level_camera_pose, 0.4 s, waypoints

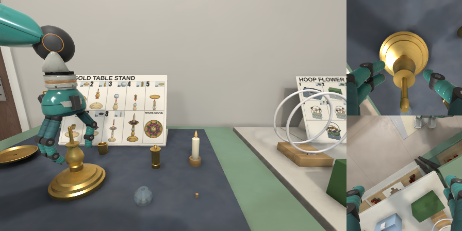R 422 -23 19, 0 100 0, -85 0 52, 126, tips 0 -75 146, 12 74 147, -12 74 147. L -243 184 363, 1 100 0, 42 -1 91, 61, tips 0 40 146, 12 -39 146, -12 -39 146. Base. Camera 290, 0 26 96, 100 0 0
R606494255500600500415500552126t500500500i500500500m500500500 L439546341501600500542499591061t500500500i500500500m500500500 B500500500

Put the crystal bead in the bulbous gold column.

L453542336501600500544500590063t500501500
